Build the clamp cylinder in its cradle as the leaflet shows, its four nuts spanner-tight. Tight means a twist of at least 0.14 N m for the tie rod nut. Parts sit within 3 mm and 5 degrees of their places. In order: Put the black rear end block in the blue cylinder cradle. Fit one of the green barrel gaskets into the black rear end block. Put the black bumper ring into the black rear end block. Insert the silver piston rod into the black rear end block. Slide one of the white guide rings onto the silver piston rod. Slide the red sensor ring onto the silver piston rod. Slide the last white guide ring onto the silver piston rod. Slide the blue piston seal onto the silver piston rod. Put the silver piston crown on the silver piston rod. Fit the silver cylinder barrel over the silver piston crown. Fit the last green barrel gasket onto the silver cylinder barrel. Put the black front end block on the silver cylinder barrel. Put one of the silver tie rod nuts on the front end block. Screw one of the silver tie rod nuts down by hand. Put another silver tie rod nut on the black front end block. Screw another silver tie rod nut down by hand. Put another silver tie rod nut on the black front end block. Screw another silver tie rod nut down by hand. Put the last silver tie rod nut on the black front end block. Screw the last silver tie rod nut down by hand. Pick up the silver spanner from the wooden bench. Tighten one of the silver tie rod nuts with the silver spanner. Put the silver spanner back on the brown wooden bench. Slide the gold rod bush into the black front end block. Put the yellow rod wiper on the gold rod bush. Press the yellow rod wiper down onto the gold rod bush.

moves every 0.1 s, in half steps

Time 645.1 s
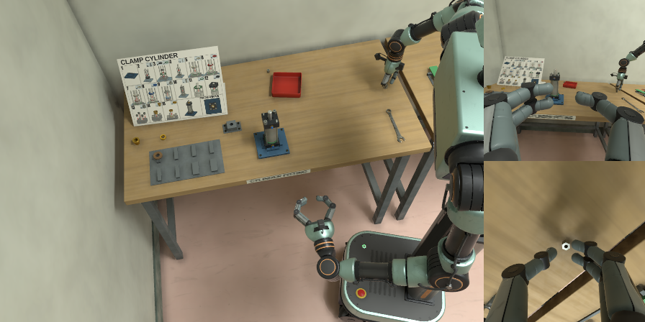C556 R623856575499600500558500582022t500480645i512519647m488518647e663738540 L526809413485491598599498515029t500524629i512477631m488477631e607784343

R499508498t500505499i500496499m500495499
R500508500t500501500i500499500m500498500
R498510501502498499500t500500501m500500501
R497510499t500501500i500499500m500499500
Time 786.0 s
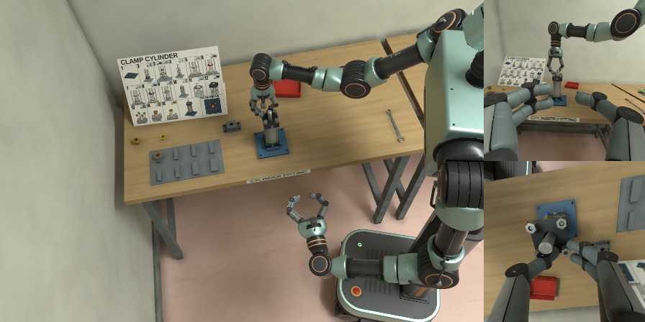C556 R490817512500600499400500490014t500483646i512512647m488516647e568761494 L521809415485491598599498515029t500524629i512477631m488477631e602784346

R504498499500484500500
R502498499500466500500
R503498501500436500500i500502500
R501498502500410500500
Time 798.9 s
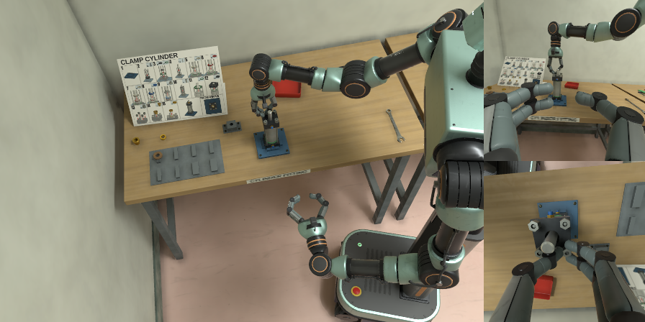C556 R491817512501600499401501483002t500491646i512509647m488509647e567761494 L521809415485491598599498515029t500524629i512477631m488477631e602784346

Rt500499500i500501500m500501500
Rt500498500i500502500m500502500
Rt500497500i500504500m500503500
Rt500496500i500505500m500504500
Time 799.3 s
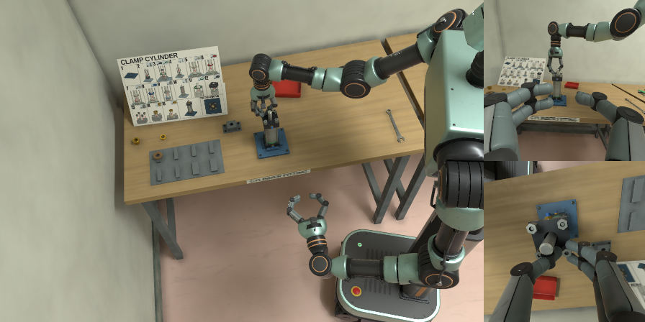C556 R491817512501600499400501490006t500488646i512510647m488511647e567761494 L521809415485491598599498515029t500524629i512477631m488477631e602784346

Rt500495499i500506500m500506499
Ri500505500m500504499
Ri500502500m500502500
Rt500500499
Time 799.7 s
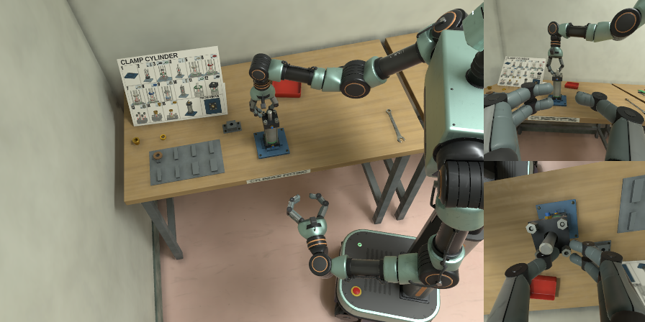C556 R491817512501600499401501490016t500483646i512516647m488516647e567761494 L521809415485491598599498515029t500524629i512477631m488477631e602784346

R504498501501498502500t500501500i500499500m500499500
R504498501501486502500
R502498499500466500500
R502496499500436500500
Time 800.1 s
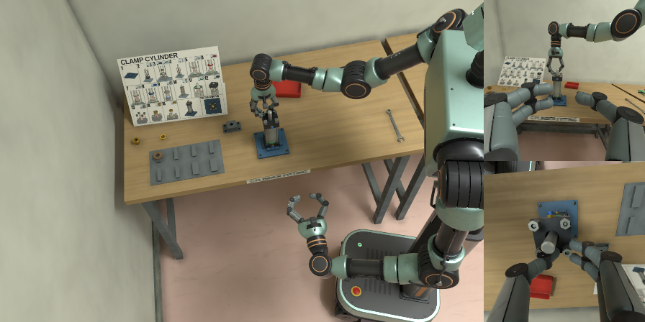C556 R491817512500600500402500479014t500484645i512515647m488515647e568761494 L521809415485491598599498515029t500524629i512477631m488477631e602784346

R501496502500410500500
R501498502500398500500
R500498500500400500500
R502498499500420500500
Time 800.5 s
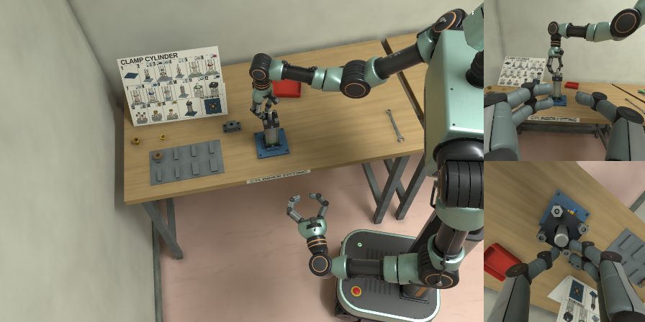C556 R491817513501600500432500427014t500484646i512515647m488515647e567761494 L521809415485491598599498515029t500524629i512477631m488477631e602784346

R502498499500448500500
R502498499500474500500
hold
hold
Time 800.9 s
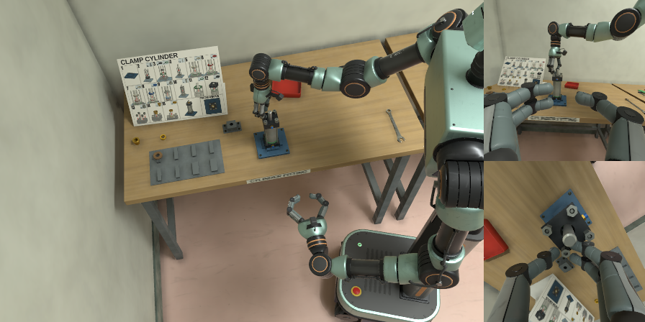C556 R491817513501600500459500409014t500484646i512515647m488515647e567761494 L521809415485491598599498515029t500524629i512477631m488477631e602784346

Rt500504500i500495500m500496500
Rt500505500m500495500
Rt500505500i500494500m500495500
Ri500494500m500495500
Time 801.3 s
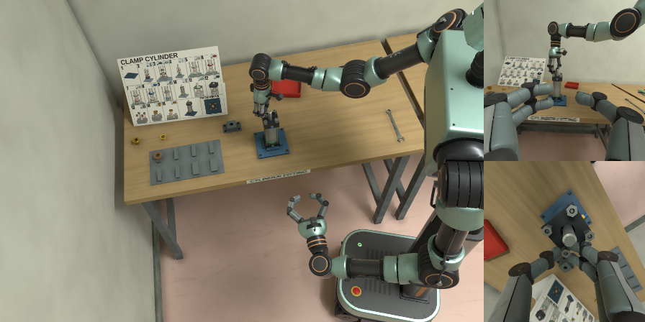C556 R491817513501600500459500409007t500488646i512511647m488511647e567761494 L521809415485491598599498515029t500524629i512477631m488477631e602784346

Rt500500499i500494500m500494500
Rt500502499i500497499m500499499
Rt500505498m500497498
Rt500509497i500497498m500496497
R504498501500502500500t500511496i500496498m500494497
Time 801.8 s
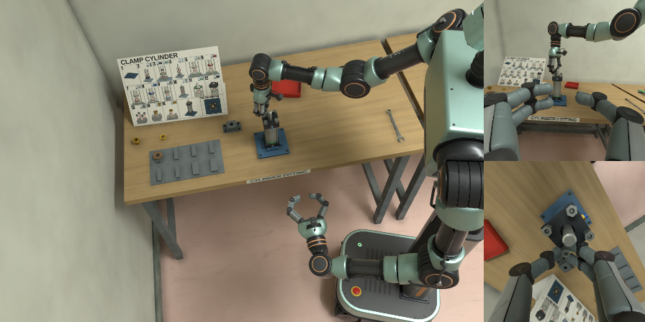C556 R491817513501600500459500409003t500489645i512508647m488510646e567761494 L521809415485491598599498515029t500524629i512477631m488477631e602784346

R504496501500516500500
R504496499500534500500i500495498m500493498
R504496499500564500500t500508497m500492497
R504496499500590500500
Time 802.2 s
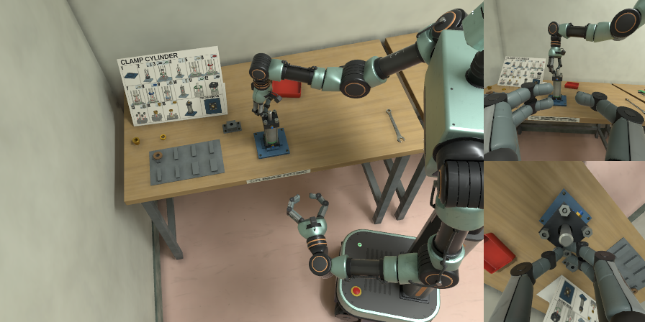C556 R491817513501600500437500422002t500490645i512507646m488510647e567761494 L521809415485491598599498515029t500524629i512477631m488477631e602784346

R504496499500604500500t500506497i500496498m500493497
R501496497500602500500t500507497
R502496499501576502500i500495498m500492497
R502496499501550502500t500506498i500496499m500494498
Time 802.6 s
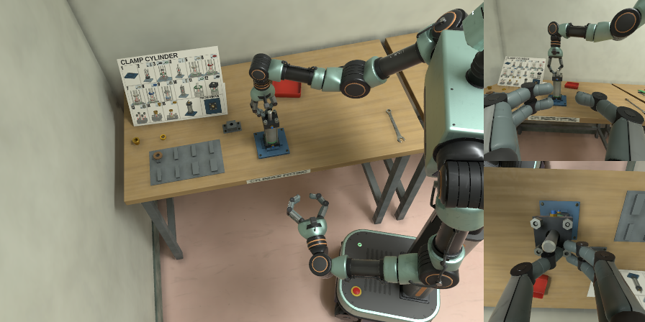C556 R491817512501600499402500479002t500490645i512507646m488510646e567761494 L521809415485491598599498515029t500524629i512477631m488477631e602784346

R502496499500526500500t500502499i500499499m500498499
R503496501500510500500t500499500i500501500m500501500
Rt500498500i500503500m500503500
Rt500497500i500504500m500504500
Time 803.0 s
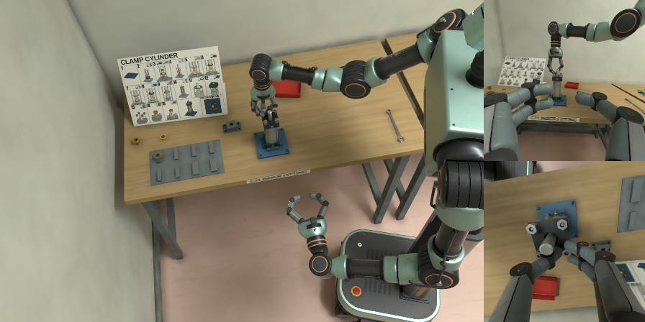C556 R491817511500600499400500491005t500488646i512508646m488511647e568761494 L521809415485491598599498515029t500524629i512477631m488477631e602784346

Rt500496500i500505500m500505500
Rm500503500
Ri500503500
Ri500502500
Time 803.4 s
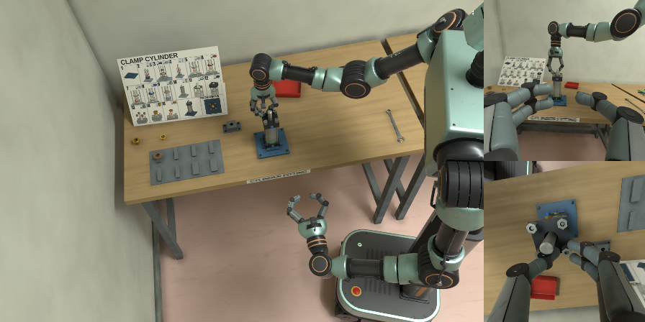C556 R491817512500600499400500491013t500484646i512513646m488515647e568761494 L521809415485491598599498515029t500524629i512477631m488477631e602784346

Ri500502500
R502498499500498500500i500501500
R502498499500484500500i500499500
R503498501500466500500i500501500
R503498501500436500500
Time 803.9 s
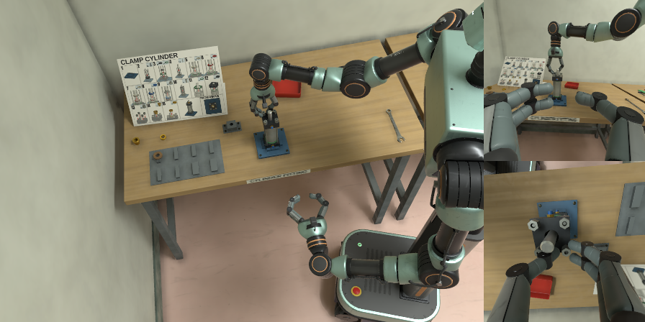C556 R491817512500600499402500479013t500484646i512514646m488515647e567761494 L521809415485491598599498515029t500524629i512477631m488477631e602784346

R501498502500410500500i500501500
R501498502500396500500
R501498502500398500500
R503498501500420500500
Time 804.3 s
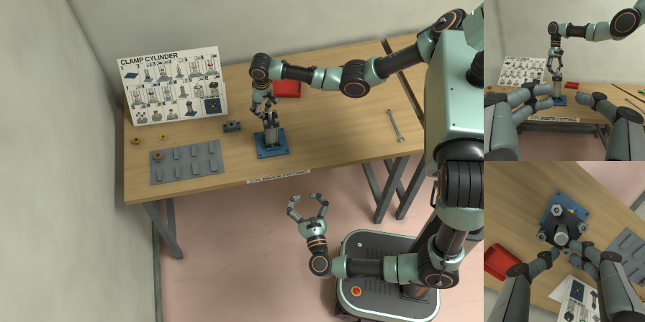C556 R491817513501600500437500422014t500484646i512515646m488515647e567760494 L521809415485491598599498515029t500524629i512477631m488477631e602784346

R503498501500446500500
R503498501500476500500
R502498499500492500500
hold
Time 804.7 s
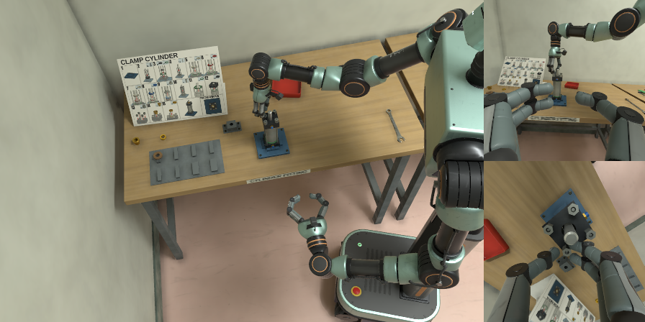C556 R491817514501600500459500409014t500484646i512515646m488515647e567760494 L521809415485491598599498515029t500524629i512477631m488477631e602784346

Rt500505500i500496500m500496500
Rt500506500i500495500m500495500
Rm500495500
Rt500506500i500501500m500494500
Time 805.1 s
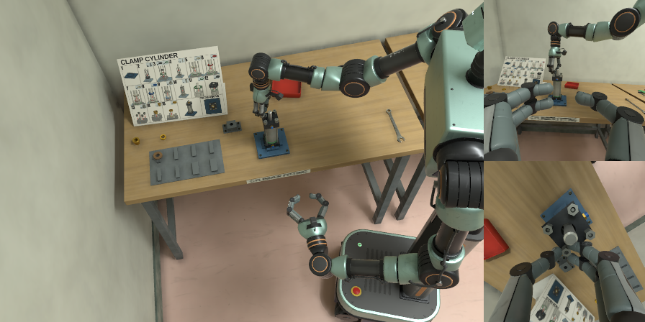C556 R491817513501600500459500409006t500489646i512512647m488511647e567760494 L521809415485491598599498515029t500524629i512477631m488477631e602784346

R503498501500504500500t500501500i500501500m500495500
R504498501500516500500t500502499i500499499m500499499
R504498499500534500500t500505497i500494498m500497498
R504498499500564500500t500508496i500492497m500495497
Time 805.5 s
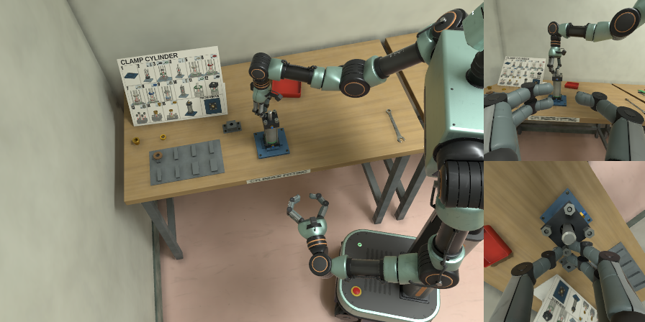C556 R491817513501600500448500415005t500490646i512513647m488510647e567760494 L521809415485491598599498515029t500524629i512477631m488477631e602784346

R504498499500590500500t500507497i500493498
R504498499501602502500
R504498499501602502500
R501498497500580500500t500507497
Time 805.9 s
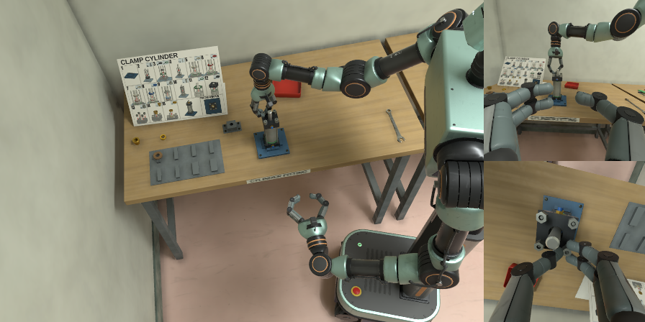C556 R491817512500600500406500466003t500490645i512511646m488509646e568761494 L521809415485491598599498515029t500524629i512477631m488477631e602784346

R499498498500552500500t500506498i500496499m500496499
R500498500500526500500t500502500i500499500m500499500
Rt500499500i500501500m500501500
Rt500498500i500503500m500503500
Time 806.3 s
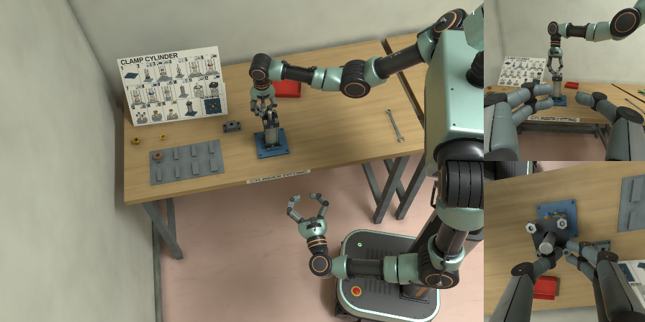C556 R490817512500600499400500490004t500489646i512511647m488509647e567760494 L521809415485491598599498515029t500524629i512477631m488477631e602784346

Rt500497499i500504500m500504500
Rt500497499i500505500m500505500
Rt500497499m500503500
Ri500501500m500502500
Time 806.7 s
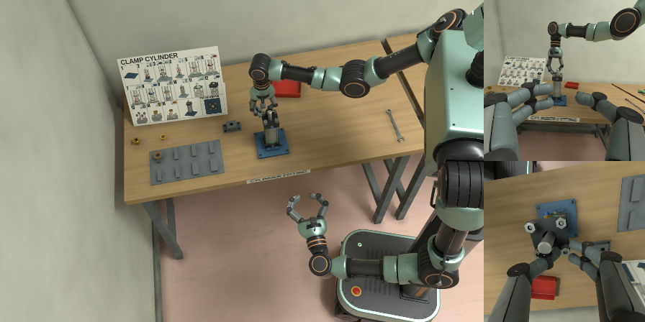C556 R490817512500600499400500490012t500486645i512516647m488513646e567760494 L521809415485491598599498515029t500524629i512477631m488477631e602784346

R504498499500498500500t500498500i500499500
R504498501500484500500m500501500
R503498501500466500500
R503498501500436500500
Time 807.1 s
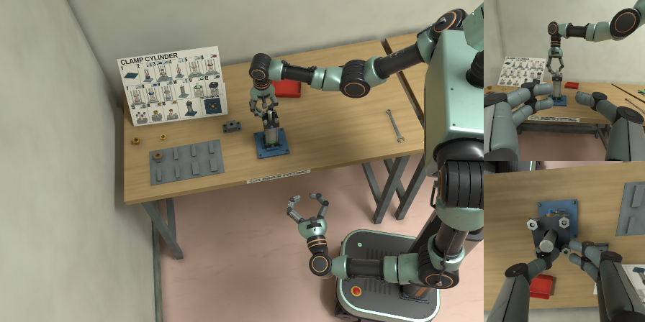C556 R490817512501600500402500479014t500484645i512515647m488514646e567760494 L521809415485491598599498515029t500524629i512477631m488477631e602784346

R503498501498410501500
R503498501498398501500
R503496501500398500500
R501496502501422502500
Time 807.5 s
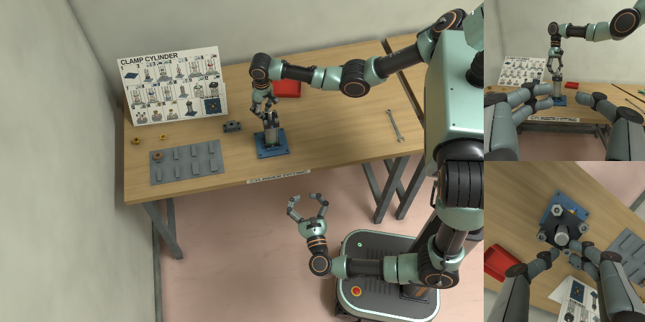C556 R491817513501600499437500422014t500484645i512515647m488515647e567760494 L521809415485491598599498515029t500524629i512477631m488477631e602784346

R500498500500446500500
R502498499500474500500
R502498499
hold
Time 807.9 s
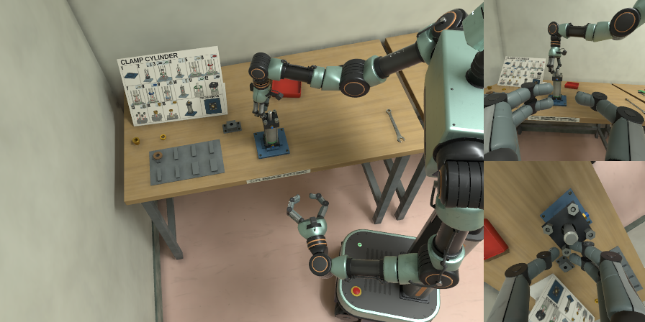C556 R491817514501600499459500409014t500484645i512515647m488515647e567760494 L521809415485491598599498515029t500524629i512477631m488477631e602784346

Rt500504500i500496500m500496500
Ri500495500m500495500
Rt500505500i500495500
Rt500505500i500500499m500495500
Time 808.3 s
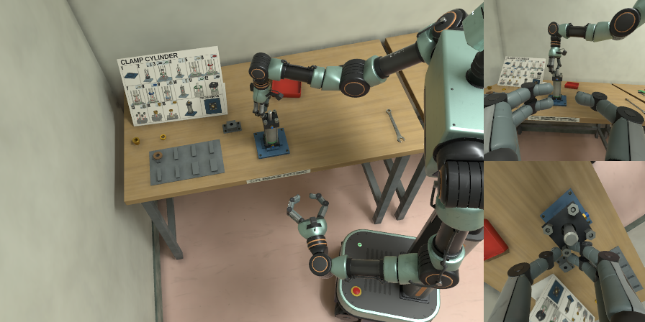C556 R491817514501600499459500409007t500488645i512512647m488511647e567760494 L521809415485491598599498515029t500524629i512477631m488477631e602784346

Rt500504500i500501499m500495500
Rt500501500i500498500m500499500
Rt500503499i500495499m500498499
Rt500505497i500492498m500496497
R502498499500502500500
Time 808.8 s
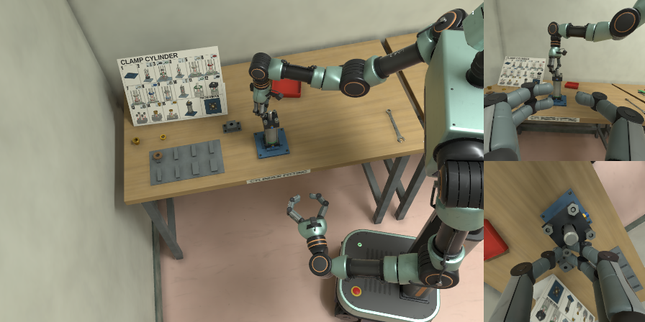C556 R491817514501600499459500409005t500490646i512512647m488510647e567760494 L521809415485491598599498515029t500524629i512477631m488477631e602784346

R504498499500516500500t500506497m500495498
R504496501500534500500
R504496501500564500500
R504496499500590500500m500495498
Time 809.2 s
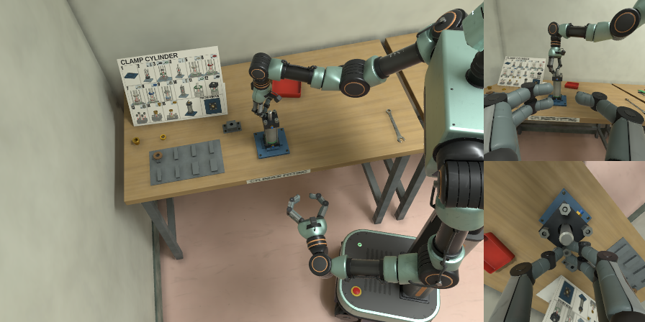C556 R491817513501600499444500417003t500490645i512510646m488509646e567760494 L521809415485491598599498515029t500524629i512477631m488477631e602784346

R504496499500604500500t500506498
R504498499500602500500t500507497i500494498m500494498
R502498499500580500500t500508497
R502498499502552499500t500506497i500495498m500495498
